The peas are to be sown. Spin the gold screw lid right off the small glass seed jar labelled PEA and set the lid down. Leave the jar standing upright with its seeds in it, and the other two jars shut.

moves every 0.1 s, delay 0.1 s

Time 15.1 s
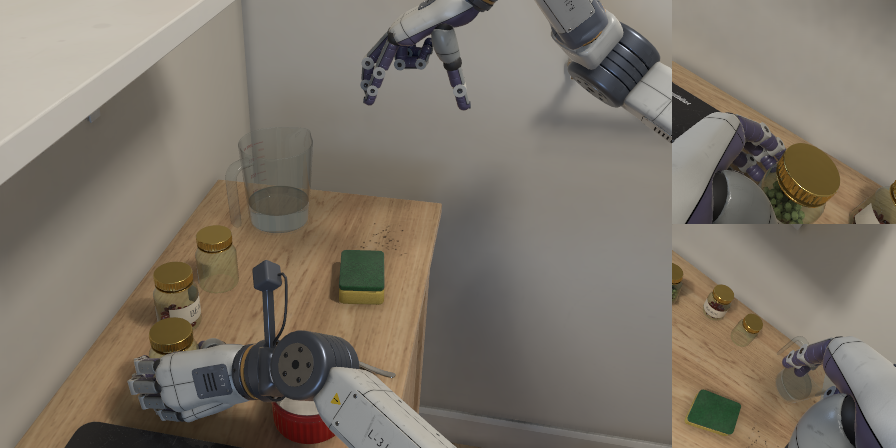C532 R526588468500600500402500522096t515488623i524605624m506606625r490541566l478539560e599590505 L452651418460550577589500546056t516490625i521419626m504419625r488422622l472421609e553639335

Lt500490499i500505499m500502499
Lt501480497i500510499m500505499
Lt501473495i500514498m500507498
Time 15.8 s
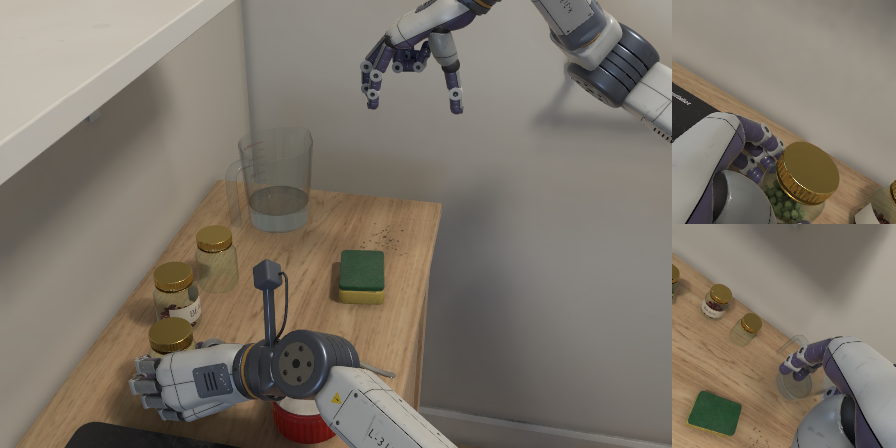C532 R523589466500600500404500527081t515498624i524591626m506596625r490541566l478539560e598588502 L452649418460550577589500546052t515486624i521419625m504419625r487424622l472422609e552637335

R473518481500518500500t500506500i500495500m500490500 L513459501500498500500t504456485m501517496
R472519481500519500500t500505500i500496500m500495500 L530464506500495500500r501506499
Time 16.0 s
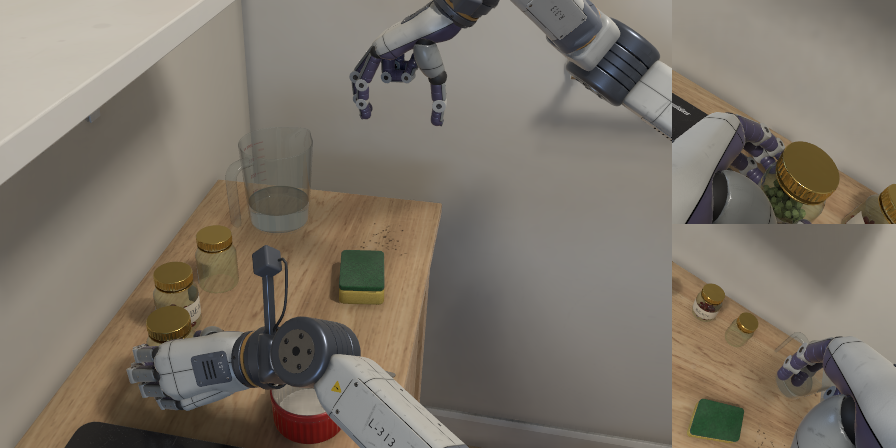C532 R518593463500600500408500538069t515504624i524587625m506589625r490541566l478539560e595588497 L453642417460550577588500547051t516486625i520420625m504420626r487425622l472424609e552634334

R475520481500519501500t500504500 L546476510500491500500e501495489
R479519479501519501500t501515500i500493500m500495499r500500498l501500498e486497466 L555487512500489500500e501498492
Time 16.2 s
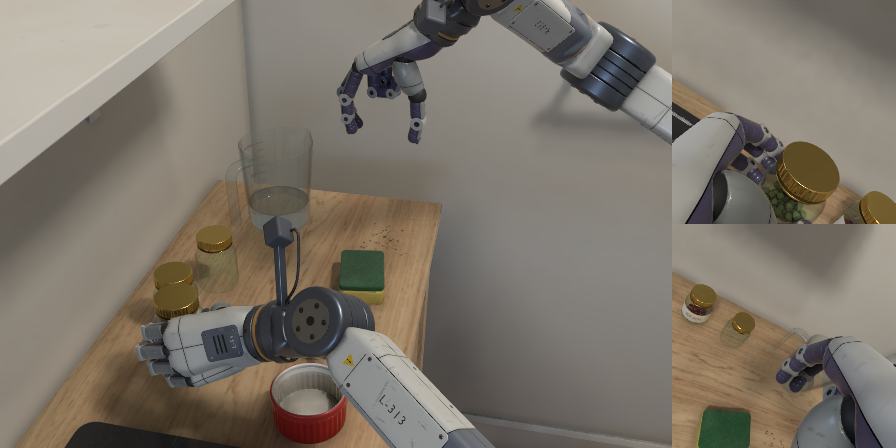C532 R512597459501600499414501550065t515506624i524585625m506586625r490541566l478539560e591588490 L460635419456550575586500550051t516486625i520420625m504420625r487425622l472425609e552633332

R484519477501519500500t500504500i500498500m500497500r500499500l501500500e488496465 L558496513499488500500e499500498
R489519476500519500500t500512499i500494500m500492499r500500498l500500498e488497466 L559502513499488500500e499503505
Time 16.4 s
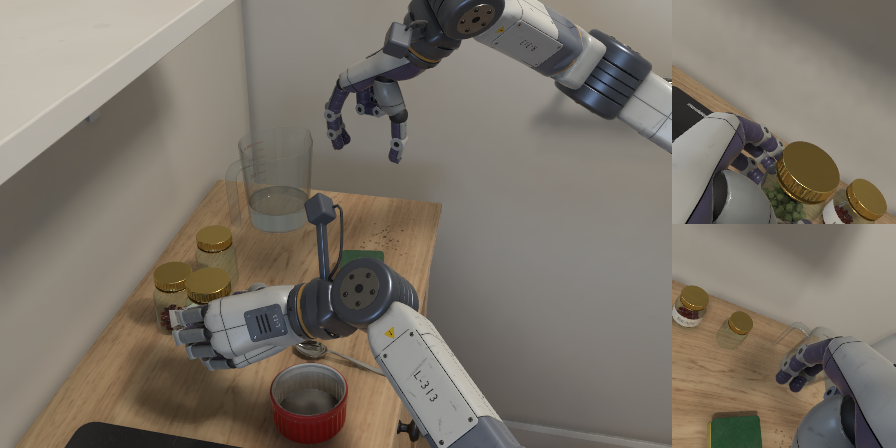C532 R508601455500600500421500561055t515513625i524582625m506584625r490540565l479539559e588587483 L470633421450550571582500557051t516486625i520420625m504420625r488425621l472425609e552632331

R495521473500519500500t499494500i500503500m501502501r500500501l500500501e490500468 L559505514499488500500e497504512
R501522471500518500500e494497470 L559506515500488500500e498504519
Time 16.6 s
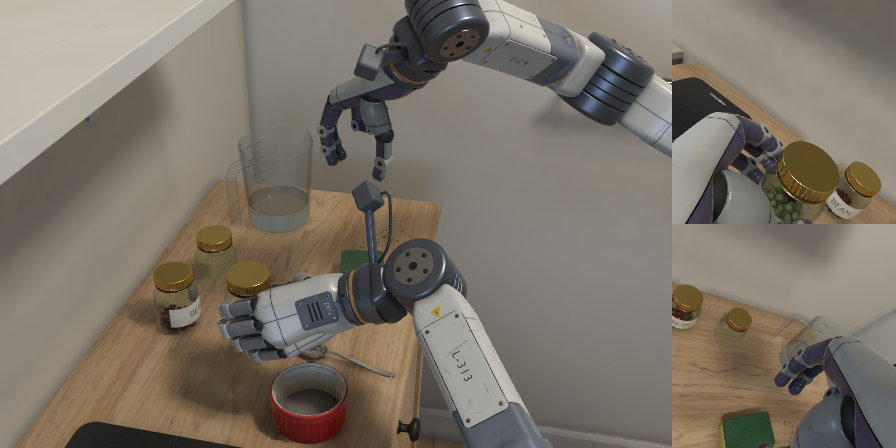C532 R506605450500600500430501571049t515516624i524580625m506580625r490540565l479539558e586587476 L482634423444551566577501564051t516486625i520419625m504420625r488425621l472425609e552633333

R506521470500518501500e497494472 L557505515500489500500e498502524
R509520471500518501500m500501500e499492472 L553504513499489500500e498502527
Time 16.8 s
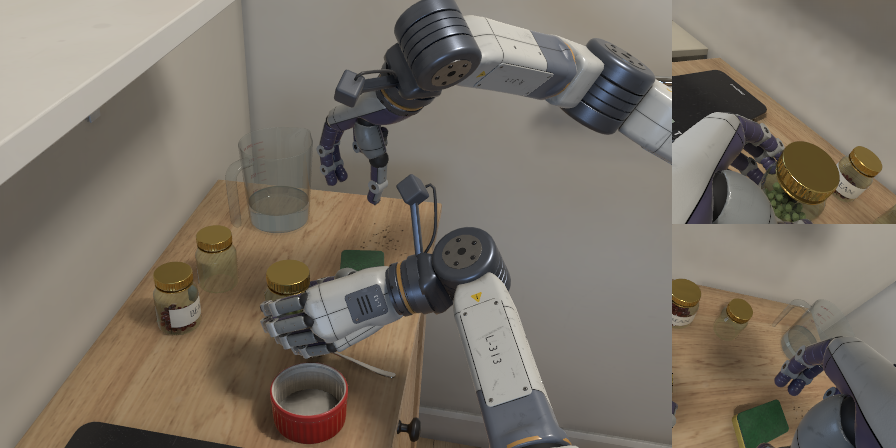C532 R507609444500600500439500580058t515511625i524583625m507584626r490540566l479539559e586586470 L493635426439551561571501570051t516486625i520419625m504420625r488425621l472425609e552634337

R509518473500516500500e498495473 L546504511499491500500t501455485r500506499e499501528
R509516476500514499500 L538504510499492499500e500503527
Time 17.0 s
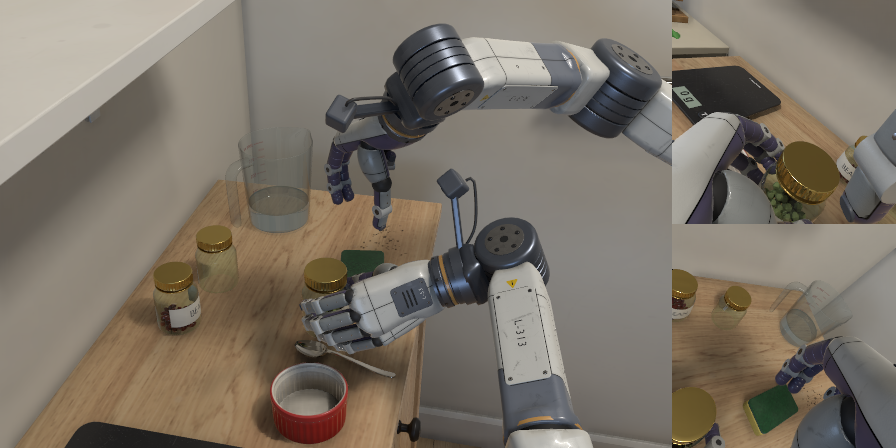C532 R509613438499600500450500587060t514509625i524584625m507584626r490540566l479539560e585585465 L503635428435551556566502575051t516486625i520419625m504420625r488425621l472425609e551634343

R507512482500510500500 L527503507500494499500e500501520
L514502504
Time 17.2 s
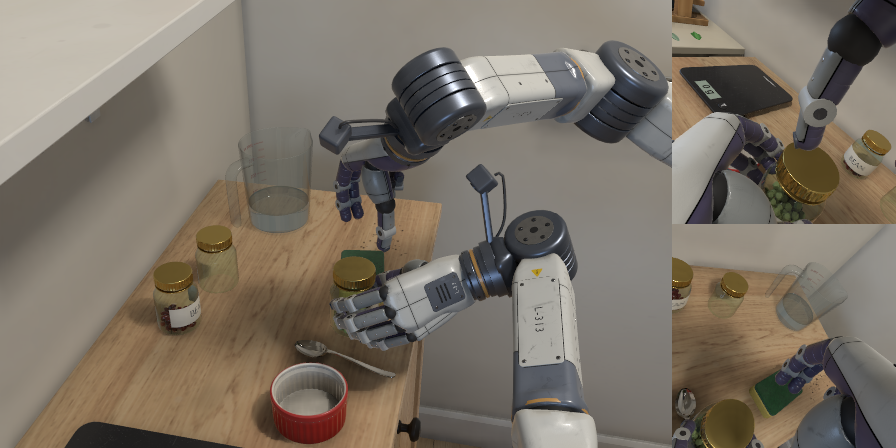C532 R510616433500600500458500591060t514509625i524584625m506584626r490540566l479539560e584585461 L510636430432551553562502578051t515486625i520420625m504420625r487425622l472425609e551634347

R501502498500501500500 L504501501
hold
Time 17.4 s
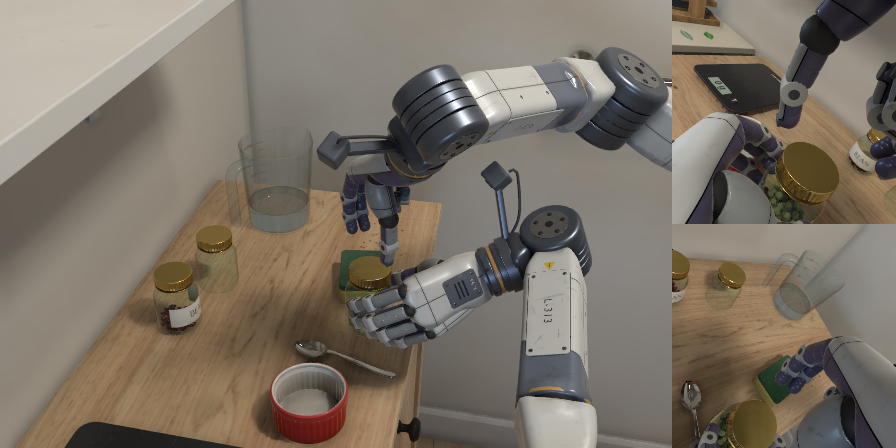C532 R511617432499600500460500592060t514509625i524584625m506584626r490540566l479539560e584586461 L512637430432551552561501579051t515486625i520420625m504420625r487425622l472425609e551634348

hold
R500509499
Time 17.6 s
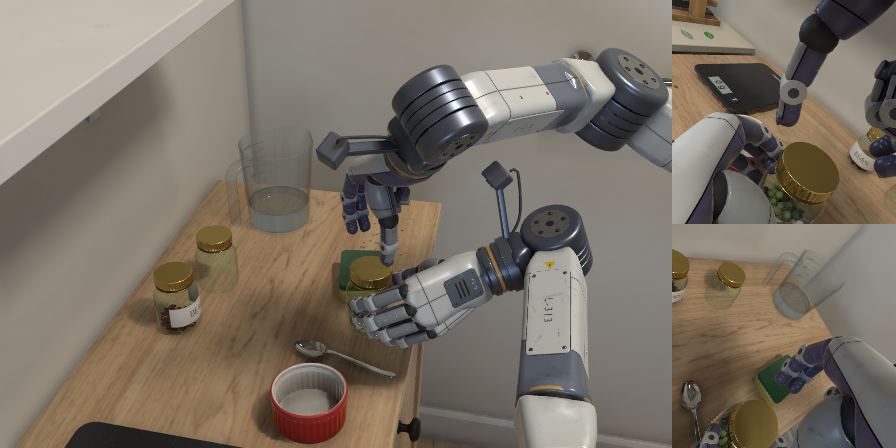C532 R511617432500600500460500592060t514509625i524584625m506584626r490540566l479539560e584586461 L512637431432552552561501579051t515486625i520420625m504420625r487425622l472425609e551634348

R500519499
R500523499
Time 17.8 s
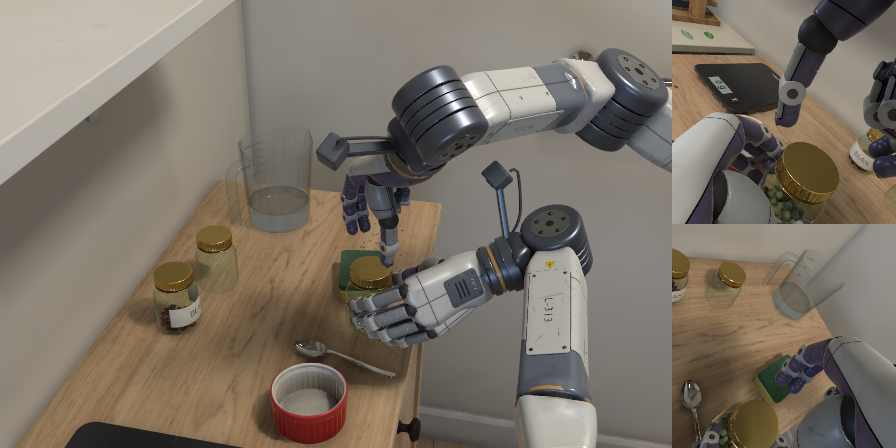C532 R511619432500600500460500592060t514509625i524584625m506584626r490540566l479539560e584587462 L512636430432552552561501579051t515486625i520420625m504420625r487425622l472425609e551634348

R500520500t501505500i500495500m500495500
R500512500
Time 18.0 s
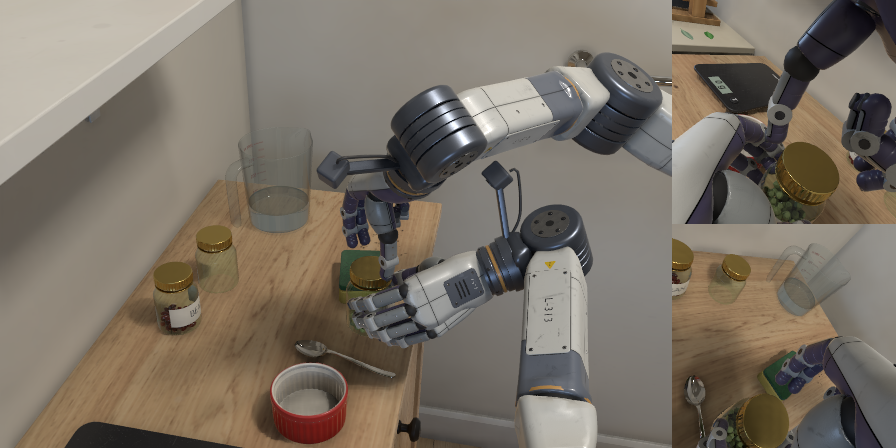C532 R511623432500600500460500592060t514509625i524584625m506584626r490540566l479539560e583588463 L512637431432552552561501579051t515486625i520420625m504420625r487425622l472425609e551634348

R501507500i500495500m500495500
Rt500504500i500495500m500494500
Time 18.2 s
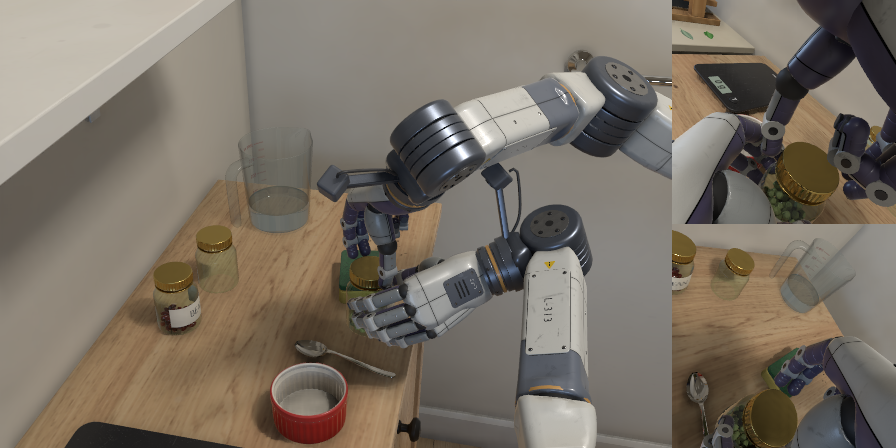C532 R511626432500600500460500592052t515513625i524580625m506580626r490540566l479539560e583589464 L512637431432552552561501579051t515486625i520420625m504420625r487425622l472425609e551634348

R500502500t500504500i500495500m500494500
Rt500504500i500495500m500494500
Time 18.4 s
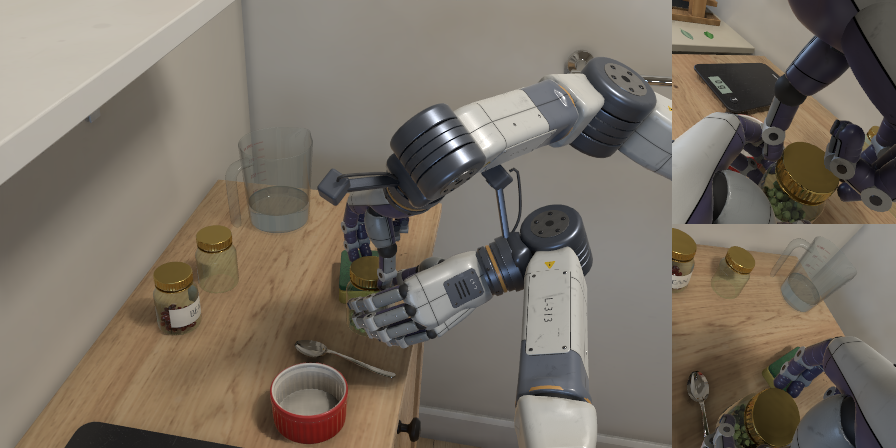C532 R511627432500600500460500592049t515514625i524578626m506578626r490540566l479539560e583590464 L512637431432552552561501579051t515486625i520420625m504420625r487425622l472425609e551634348

R500501500t500507499m500496499
Rt502525495i499489498m500489496r500500498l500500498
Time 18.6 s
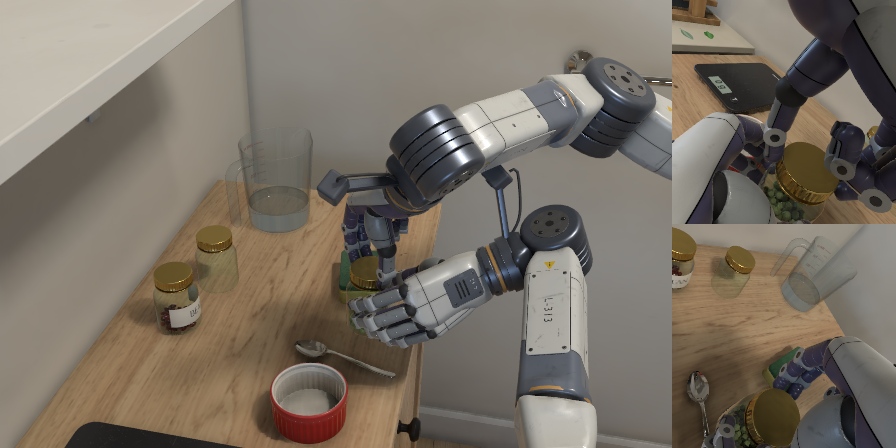C532 R511627432500600500460500592046t515514625i524576626m506575626r490540566l479539560e583590464 L512637431432552552561501579051t515486625i520420625m504420625r487425622l472425609e551634348

Rt504541487i498481495m499482493r500500497l501500497
Rt504544484i498478494m499479492
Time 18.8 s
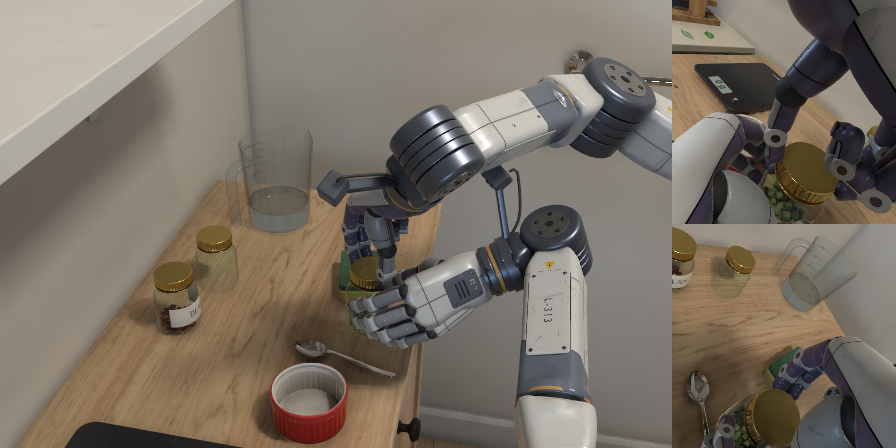C532 R511627432500600500460500592044t515516624i524575626m506575625r490540565l479539559e583590464 L512637431432552552561501579051t515486625i520420625m504420625r487425622l472425609e551634348

Rt504545483i497476494m499477492r500500497l501501497
R500500500r500500497
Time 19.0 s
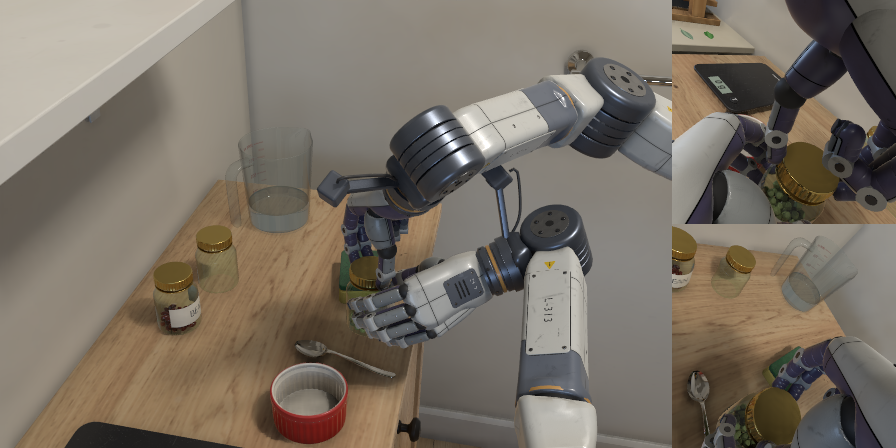C532 R511627432500600500460500592042t515518624i524575625m506575625r490540563l479539557e583590464 L512637431432552552561501579051t515486625i520420625m504420625r487425622l472425609e551634348

R500500500500498500500i497476493l500500498 L500500500500502500500
R500500500500495500500r500500497l500500498 L499500499500506501500
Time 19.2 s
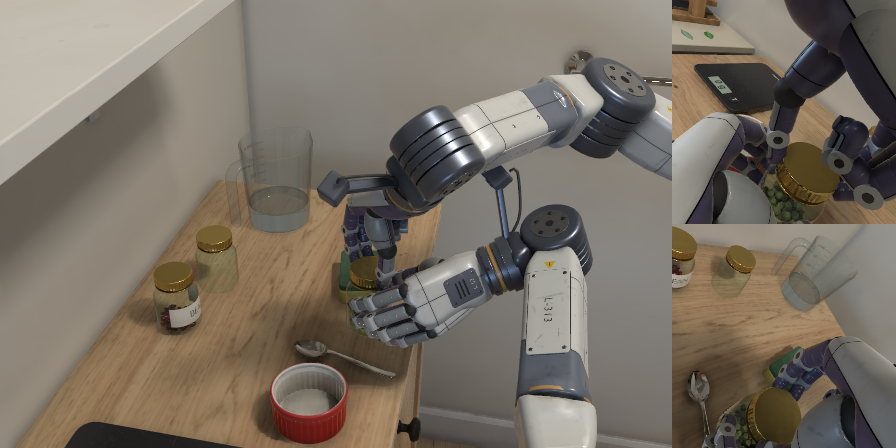C532 R511627432500600500459500591042t515518624i524575626m505574625r490540561l479540555e583590464 L512637431432552552562501579051t515486625i520420625m504420625r487425622l472425609e551634348

R500500500500490500500 L499499498500512501500
R500499499500485500500r500501497l500501498 L499499497500517500500
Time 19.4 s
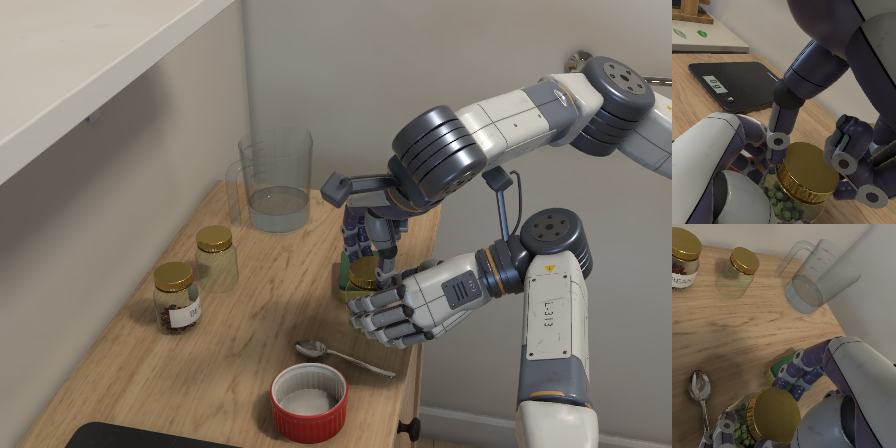C532 R511627432500600500454500589042t519518624i524575625m505573625r490540560l479540554e583589466 L512637430435551556567502575051t516486625i520419625m504420625r487425621l472425609e551635344

R500500499500481500500 L499499498500521500500
R500500499500480500500t495545482m501480492r500501498l500501498 L499499498500522500500t499455485i501528494r501506499e505503461
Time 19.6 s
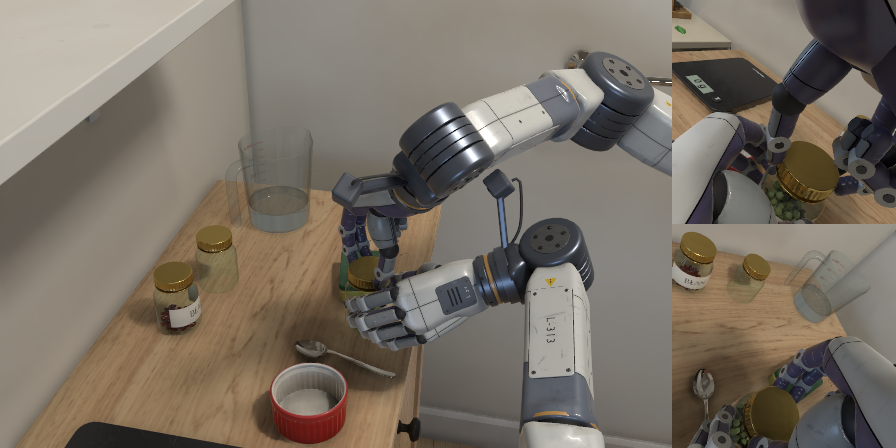C532 R511627432500600500444500583041t526518624i522575625m504571625r490541558l479540553e584589469 L512637430443552564576501565051t518486625i519419625m503421625r487426621l472425609e552636338

R500500499500480500500 L498499499500523500500
R499500498500480500500t488544483m502482494r500501499l500501499 L498499499500524500500t496455484
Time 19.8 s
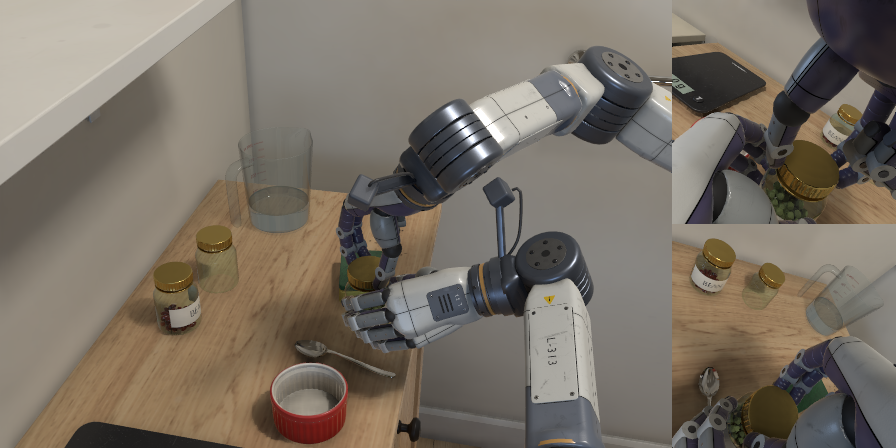C532 R511627432500600501434499576040t527518624i522575625m504571624r490541557l478541552e585588473 L512637430453552571584501554051t519486625i520419625m503421625r487426621l472425609e553636331

R500501498499479500500t487544483l500501499 L498500499500524500500e508500464
R499500499499480500500m501479492r499501499 L497500499500523500500
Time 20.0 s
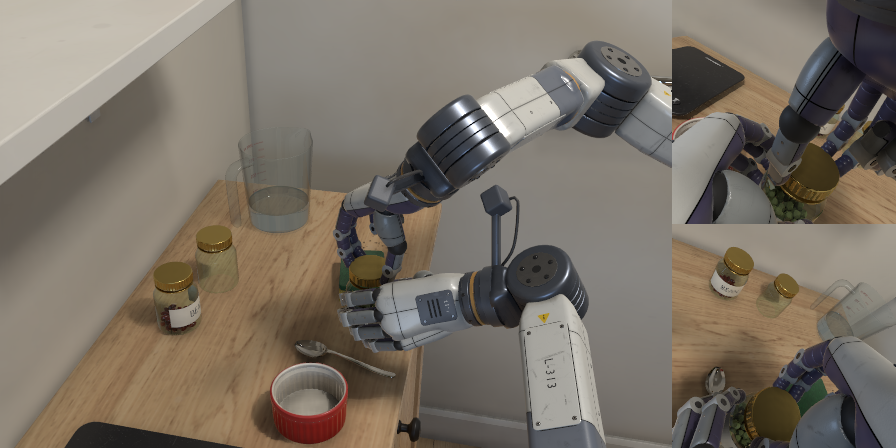C532 R511627432500600501427499568042t516518624i524574625m506574625r490541557l478541551e585588475 L512637430462552577590501543051t516486625i521420625m504420625r487426622l472425609e554637327

R500499500500481500500t502544484i498478494m499476491r499501499 L497500499500522500500
R500499500500481500500t509543484m499475490 L497500499501522500500
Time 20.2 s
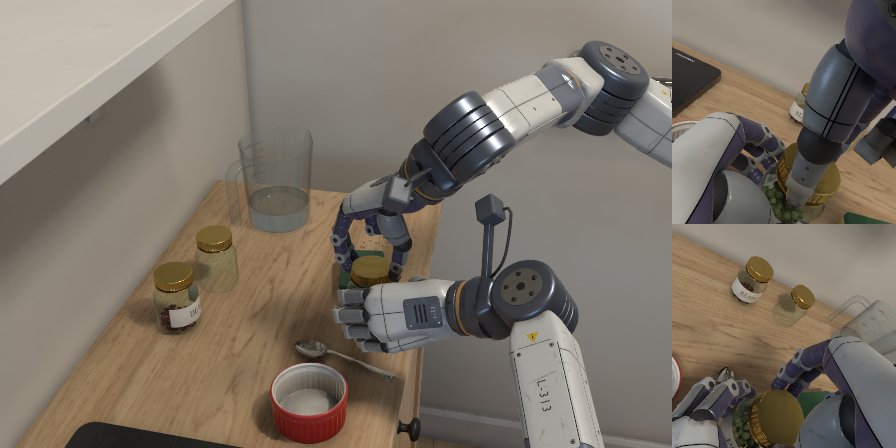C532 R511627432500600500418500558041t506519623i525573625m507576626r490542556l478542551e586589479 L512637430475552582596501529051t514486624i521420625m504420625r487425622l472425609e555636321

R500499500500481500500 L497501498501522500500
R499499500499481500500t513543484i496480494m499475490 L497500499500521501500e506491483
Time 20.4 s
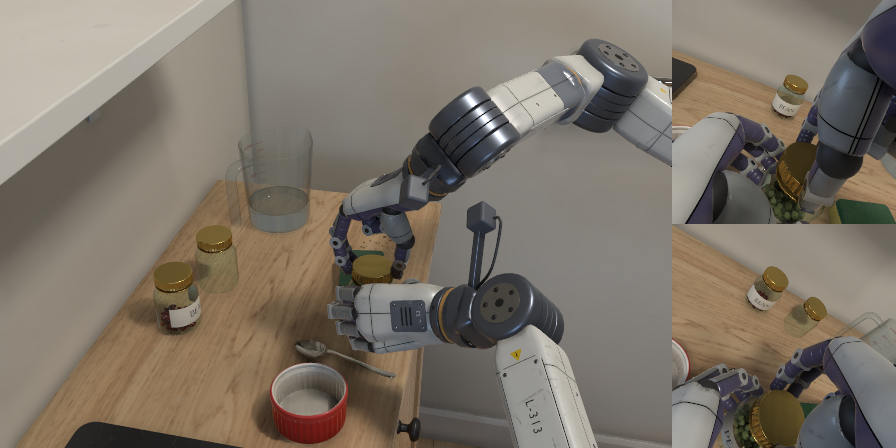C532 R511627431500600501411499546041t506518623i526572625m507576626r490542556l478542551e587590482 L512637430488552585599501514051t514486624i521420625m504420625r487425622l472425609e557636316

R499499500499481499500 L497500499500521501500
R500499501499481499500t512544483m499476491r500501500 L497500500500521501500
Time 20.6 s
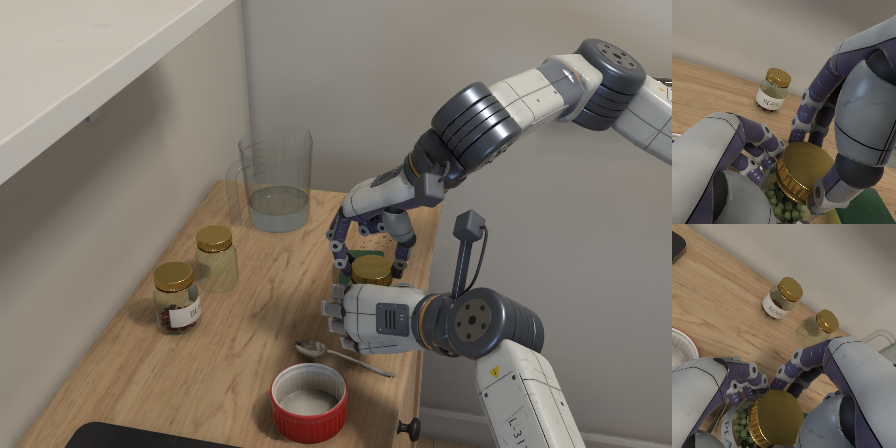C532 R511627431500600500405500531041t510517624i525572625m506574625r490542556l478542551e588591487 L511637430503552585600501496051t514486624i521420626m504420625r487425622l472425609e559634311

R500500500500482500500 L497501500500522500500
R499500500500482500500 L497501501500522500500
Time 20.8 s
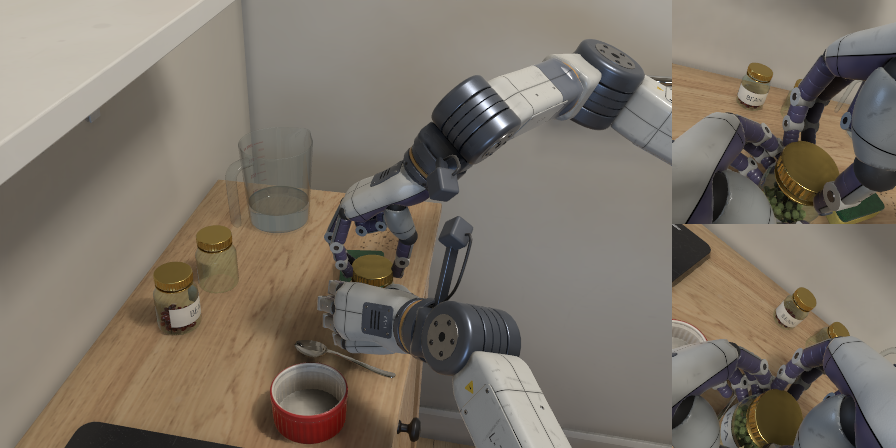C532 R511627431500600500402500519042t512517624i525573625m506574625r490543556l478542551e589592490 L511637430515552584598501482051t514486624i521420625m504420625r487425622l472425609e559632310

R499499500500481500500 L497500501500521500500
R499499500500481500500t508546483i496479494m499478492 L497500502500521501500t502456485i499527494
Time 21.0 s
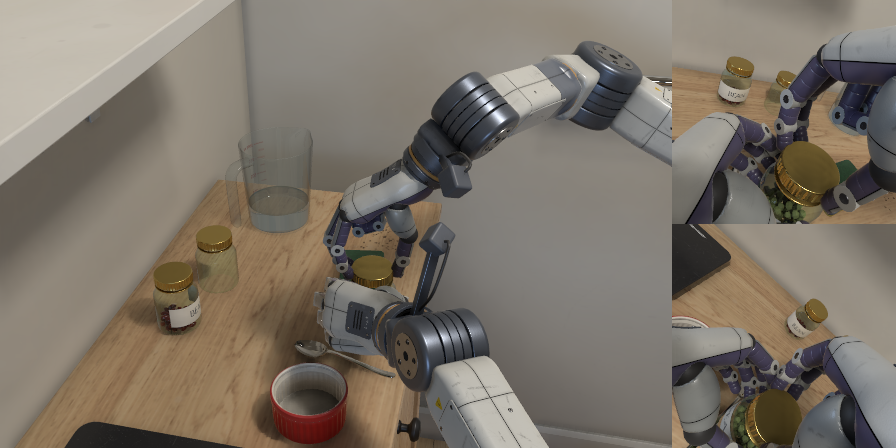C532 R511627431500600501400500506042t513516624i525573625m506574625r490543556l478542551e589594492 L511637430528551581595501467051t514486624i521420625m504420625r487425622l472425609e559632311

R499499500499481500500 L497500502500522501500
R499499500499482500500 L498500502500522501500
